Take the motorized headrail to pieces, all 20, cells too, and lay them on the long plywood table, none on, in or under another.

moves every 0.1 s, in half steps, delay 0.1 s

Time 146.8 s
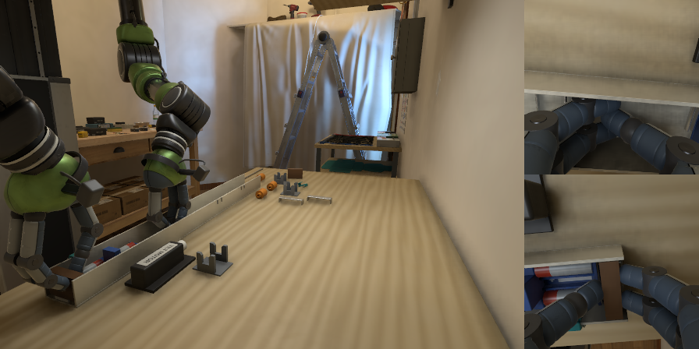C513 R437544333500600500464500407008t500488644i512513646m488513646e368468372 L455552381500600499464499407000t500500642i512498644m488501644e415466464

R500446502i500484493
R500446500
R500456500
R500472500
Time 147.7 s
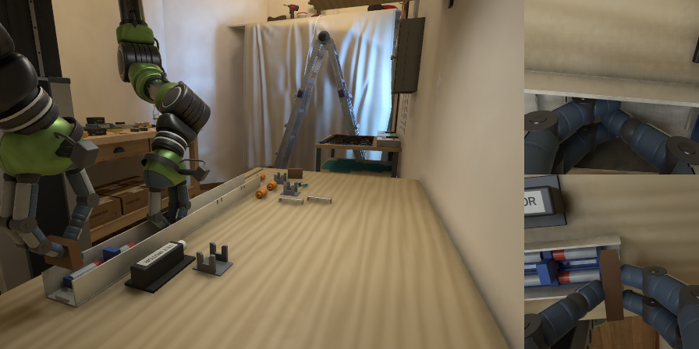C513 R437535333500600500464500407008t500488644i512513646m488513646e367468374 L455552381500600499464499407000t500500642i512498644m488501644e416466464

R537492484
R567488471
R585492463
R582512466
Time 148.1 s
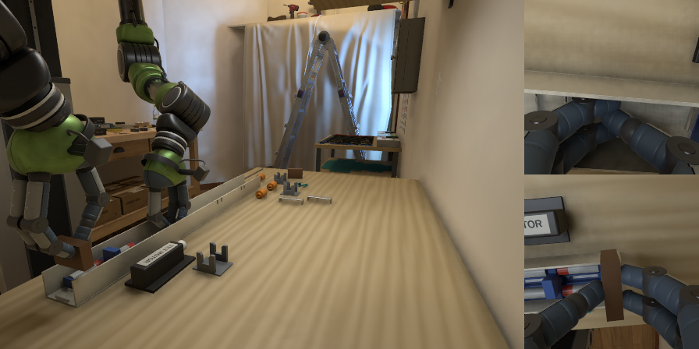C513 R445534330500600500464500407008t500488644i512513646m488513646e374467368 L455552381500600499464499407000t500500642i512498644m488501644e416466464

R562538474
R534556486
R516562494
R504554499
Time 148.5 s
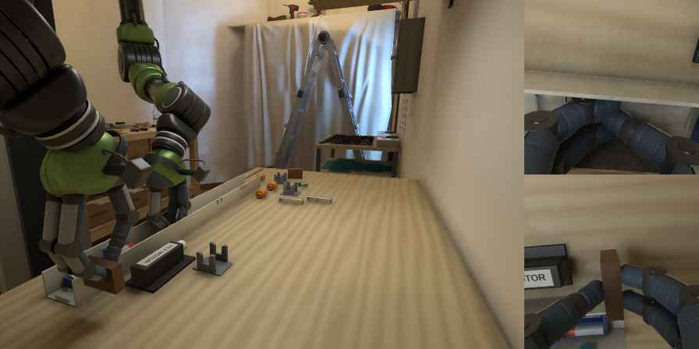C513 R454542326500600500464500407008t500488644i512513646m488513646e382465362 L455552381500600499464499407000t500500642i512498644m488501644e415466464

R500542500
hold
hold
hold
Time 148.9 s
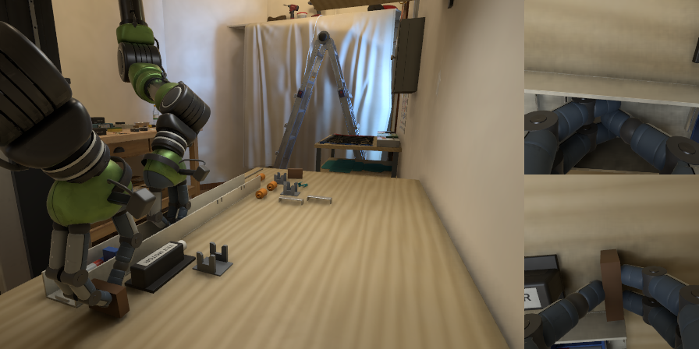C513 R453546326500600500464500407008t500488644i512513646m488513646e383464361 L455552381500600499464499407000t500500642i512498644m488501644e415466464

hold
R500502502t500513495i500487495m500486495
Rt500504498i500496498m500495498
Rt500499500i500501500m500501500
R500498500t500498500i500502500m500502500
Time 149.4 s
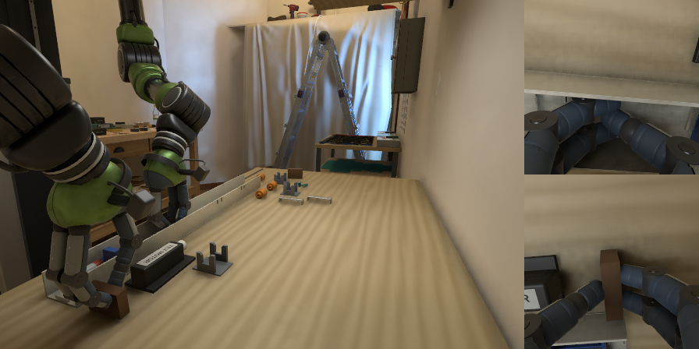C513 R453547326500600500464500407010t500487644i512513646m488513647e383464361 L455552381500600499464499407000t500500642i512498644m488501644e416466464

R500486500t500497500i500503500m500503500
R500470500t500497500i500504500m500504500
R500456500t500493500i500506500m500507500
R500452502t500494501
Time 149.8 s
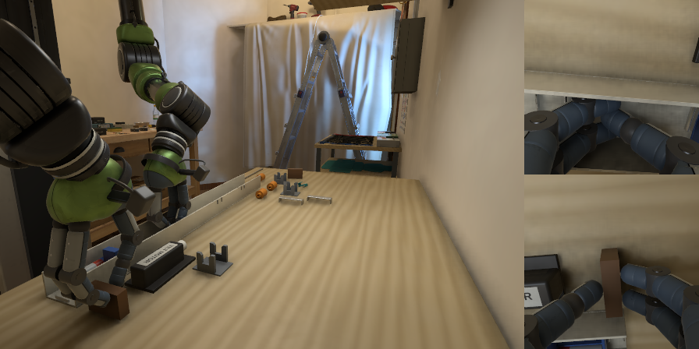C513 R454544326500600500464500407017t500483644i512517646m488517647e382465362 L455552381500600499464499407000t500500642i512498644m488501644e416466464

R500464502i500504500
Rt500498501
hold
R500498500t500499500
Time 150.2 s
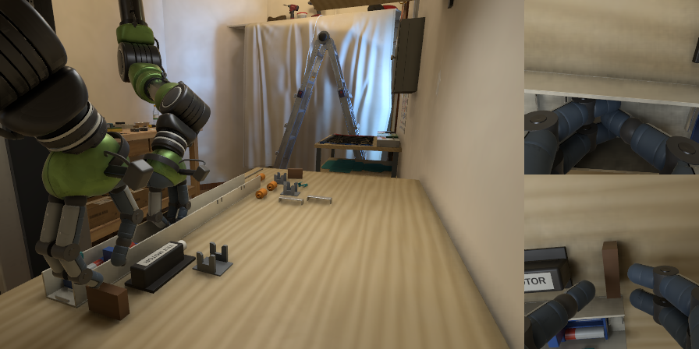C513 R454539326500600500464500407027t500478645i512522646m488522647e381465362 L455552381500600499464499407000t500500642i512498644m488501644e416466464

hold
hold
Rt500505500i500515501m500491500
Ri500517502
Ri500517501
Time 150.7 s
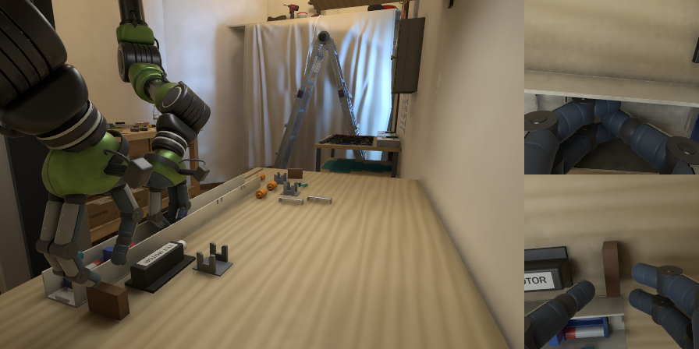C513 R454539326500600500464500407027t500481645i512532647m488517647e381465362 L455552381500600499464499407000t500500642i512498644m488501644e416466464

Ri500515500
Ri500513499
Ri500509499
hold
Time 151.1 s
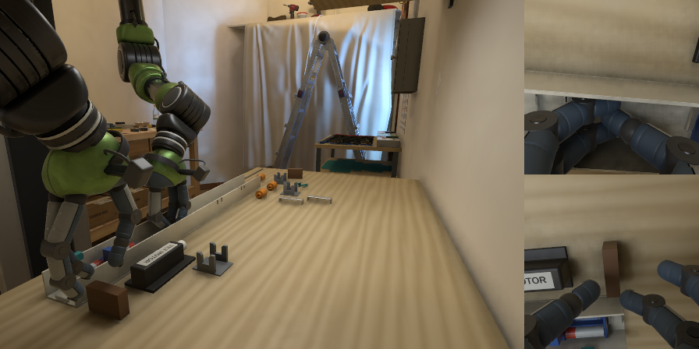C513 R454539326500600500464500407031t500482645i512547647m488513647e381465362 L455552381500600499464499407000t500500642i512498644m488501644e416466464

hold
hold
R495498505500506500500
R489498510500514500500
R482498516500526500500
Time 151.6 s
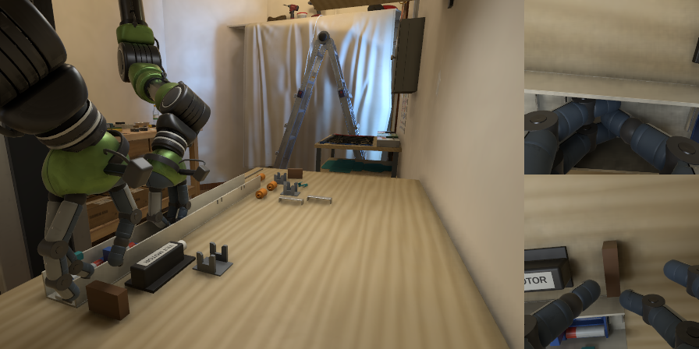C513 R453538327500600500461500408032t500482645i512549647m488513647e380465363 L455552381500600499464499407000t500500642i512498644m488501644e415466464

R474496521500536500500
R469496525500544500500
R467496527500548500500
R467496527500548500500
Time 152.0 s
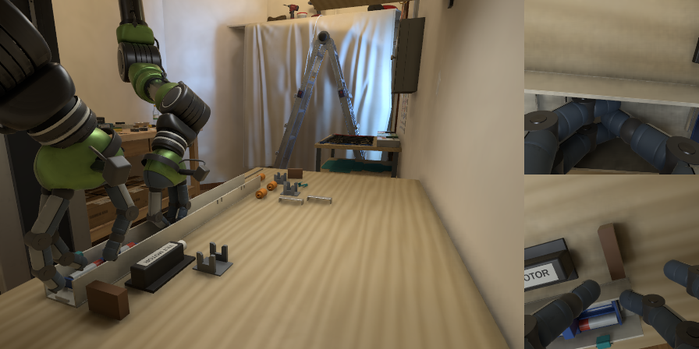C513 R449538330500600500442500419032t500482645i512549647m488513647e372467369 L455552381500600499464499407000t500500642i512498644m488501644e416466464

R469496527500548500500
R469496527500548500500
R468496529500548500500
R466496529500548500500
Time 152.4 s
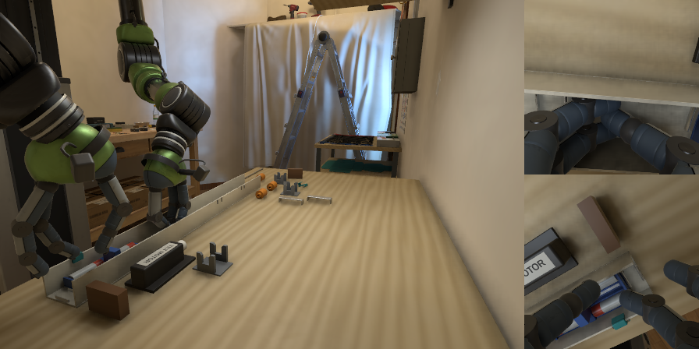C513 R443537335500600500422500437032t500482645i512549647m488513647e363468377 L455552381500600499464499407000t500500642i512498644m488501644e416466464

R466496529498546500500
R467496527498548500500
R469496525498548500500
R472498524500546500500
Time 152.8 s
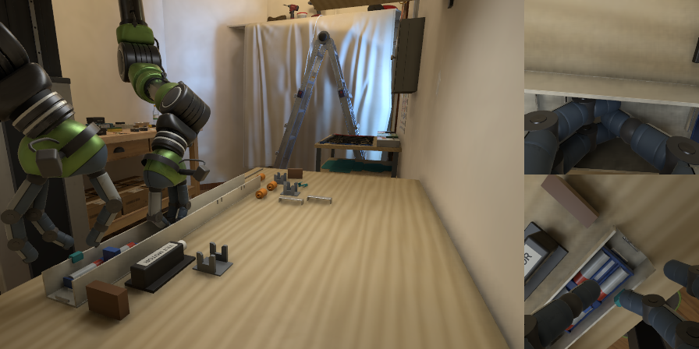C513 R438536339500600500408500461032t500482645i512549647m488513647e354467384 L455552381500600499464499407000t500500642i512498644m488501644e416466464

R474506521500542500500
R480524516500532500500
R487542513
R492548508
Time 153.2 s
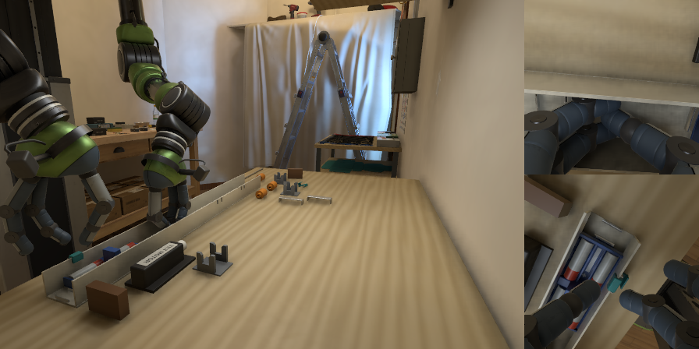C513 R434540342499600500402499480032t500482645i512549647m488513647e348466387 L455552381500600499464499407000t500500642i512498644m488501644e416466464

R497544503
R500528500
R500514500
hold
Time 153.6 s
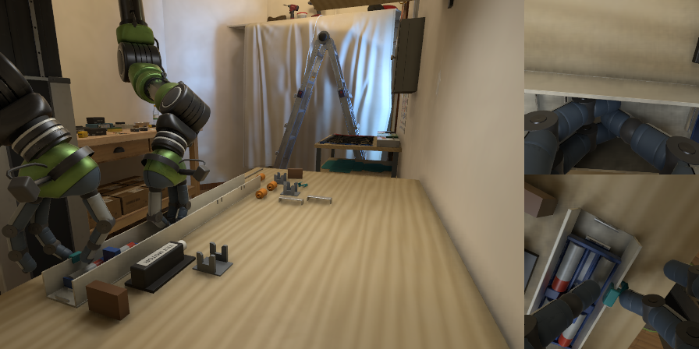C513 R434545342499600500402499480032t500482645i512549647m488513647e349466387 L455552381500600499464499407000t500500642i512498644m488501644e416466464

hold
Rt500508500m500502500
Rm500489496
Rt500509500
Rt500505499m500490496
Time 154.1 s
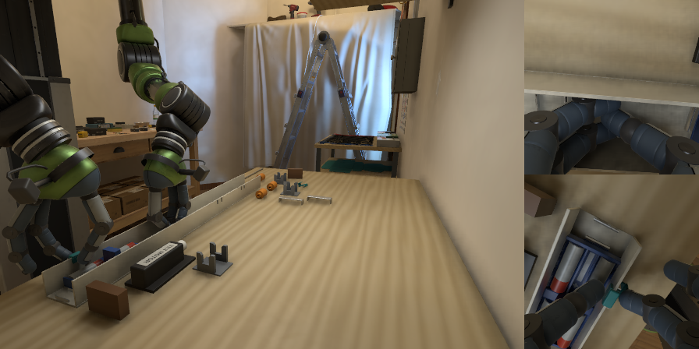C513 R434545343499600500402499480024t500488646i512549647m488509645e349466387 L455552381500600499464499407000t500500642i512498644m488501644e416466464

Rt500507498
Rt500510496
Rt500512495
Rt500514494
Rt500514494
Rt500514493
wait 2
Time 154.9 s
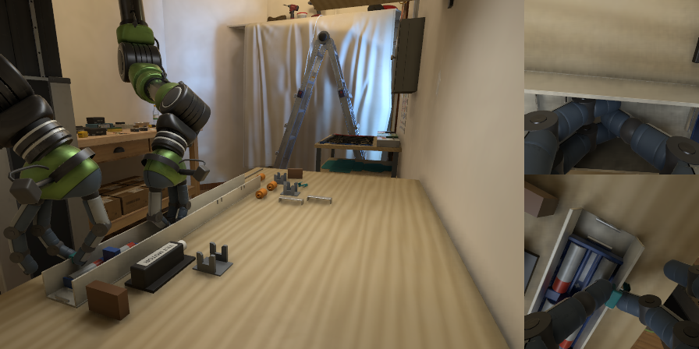C513 R434545343500600500402500480020t500493645i512549647m488510645e349466387 L455552381500600499464499407000t500500642i512498644m488501644e416466464

R496494499
R496488499
R496476499
R498468501
R498464501
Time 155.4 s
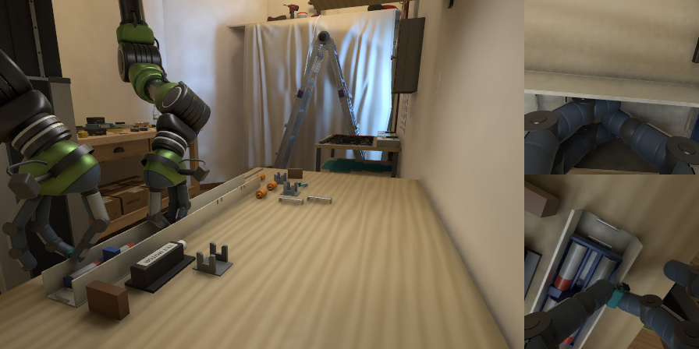C513 R434542343500600500402500480019t500495644i512549647m488512646e348466387 L455552381500600499464499407000t500500642i512498644m488501644e416466464

R500464500t500497501
R500474498t500493503
R500486500t500491503
Rt500495502
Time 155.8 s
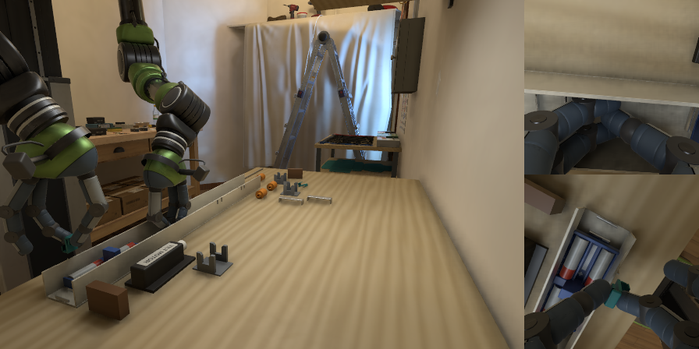C513 R434538342500600500402500480023t500488646i512549647m488507644e347466388 L455552381500600499464499407000t500500642i512498644m488501644e416466464

Rt500501500
Rt500508497
hold
R498498489
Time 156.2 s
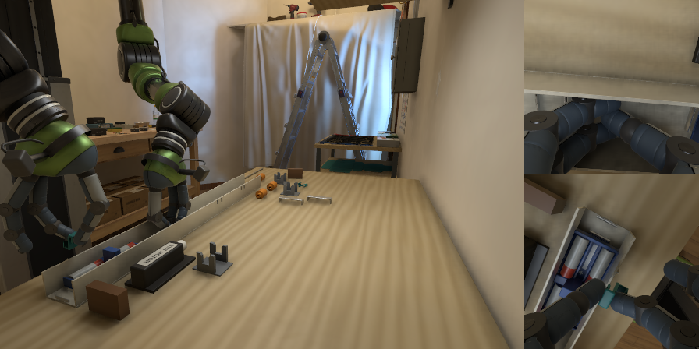C513 R434537343500600500402499480022t500489646i512549647m488507644e347466388 L455552381500600499464499407000t500500642i512498644m488501644e416466464

R496496472t500508497
R493492443t500511496
R489490411500502500500t500513495
R486490388t500513495
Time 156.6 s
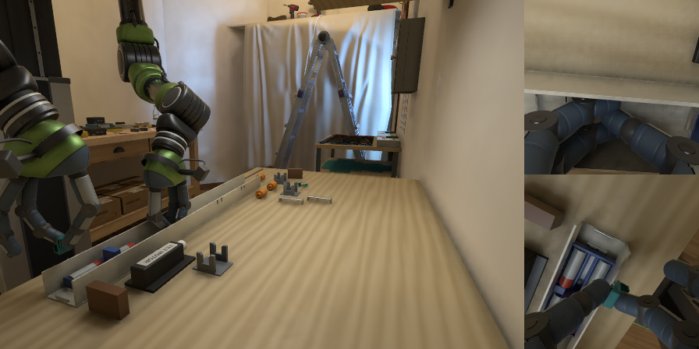C513 R433536335500600500402500480020t500492645i512549647m488509645e351466387 L455552381500600499464499407000t500500642i512498644m488501644e416466464

R483492374t500513494
R483506385500500500500t500511495
R487528408
R491550442
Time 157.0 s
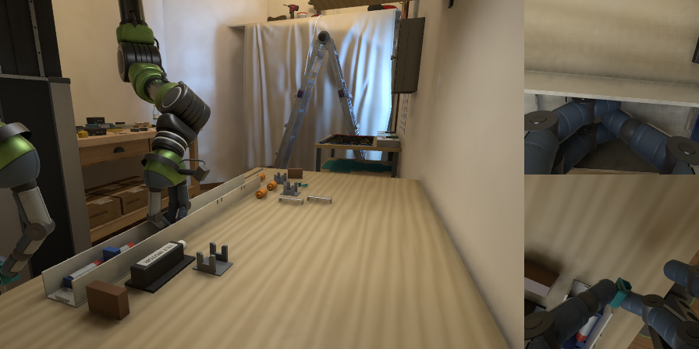C513 R430537316500600501402500481018t500496644i512549647m488512646e361468380 L455552381500600499464499407000t500500642i512498644m488501644e416466464

R495562470
R498560489
R499550498
R500534500
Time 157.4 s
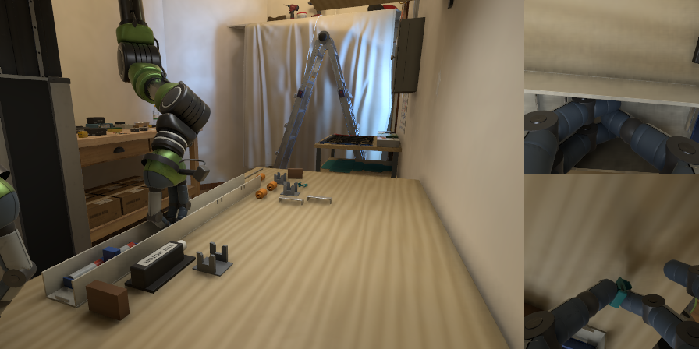C513 R430547313500600500402500481018t500496644i512549647m488513646e364468376 L455552381500600499464499407000t500500642i512498644m488501644e416466464

hold
R500508500
hold
hold
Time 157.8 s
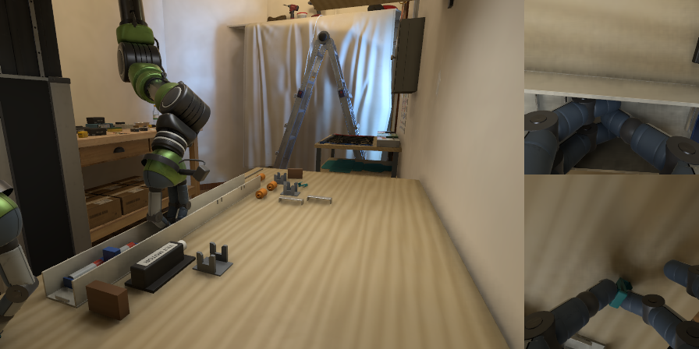C513 R430549313500600500402500481018t500496644i512549647m488512646e364468376 L455552381500600499464499407000t500500642i512498644m488501644e416466464

R500502502
Rt500497501m500492498
Rt500499500m500497499
R500504502i500501500m500501500
Rt500501499i500503500m500504500
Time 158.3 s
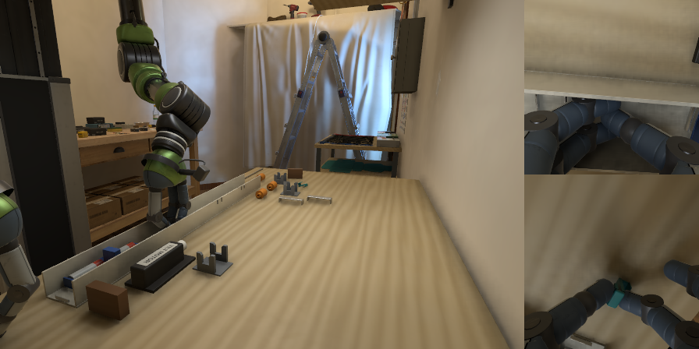C513 R430549313500600500402500481021t500492645i512549647m488511646e364468376 L455552381500600499464499407000t500500642i512498644m488501644e416466464

R500500500t500499499i500504500m500505500
R500490500t500497499i500505500m500505500
R500480500t500480500i500512500m500520501
R500462500t500474501i500510500m500519501
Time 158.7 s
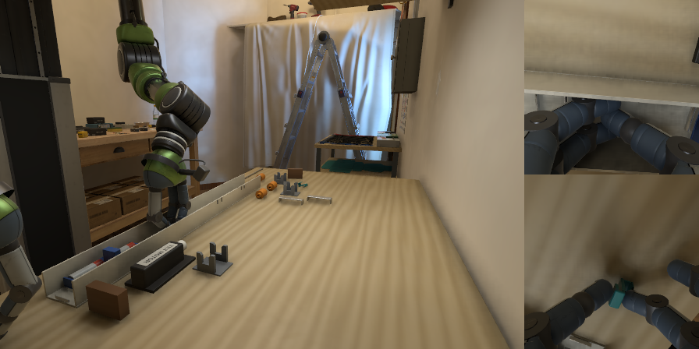C513 R430549313500600500402500481027t500491644i512554647m488517646e364468376 L455552381500600499464499407000t500500642i512498644m488501644e416466464

R500450500i500505499
R500448500i500498499m500506500
R500456502t500495500i500495500
R500472500i500494500
